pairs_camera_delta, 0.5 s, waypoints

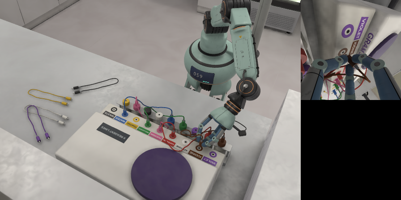R 198 154 1090, -62 77 18, -53 -23 -82, 12, tips 0 -16 147, 12 4 147, -12 4 147. Base. Camera 1027, 1 -71 -70

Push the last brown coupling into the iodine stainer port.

position x=-2 y=+2 z=+3 rotation rx=-0.5 ry=+0.1 rz=-0.2 grip=-12 thumb thumb_x=+0 thumb_y=+0 thumb_z=+0 index index_x=-11 index_y=-1 index_z=-5 middle middle_x=+11 middle_y=-1 middle_z=-4 | base forward=+0 left=+0 turn_left=+0.0
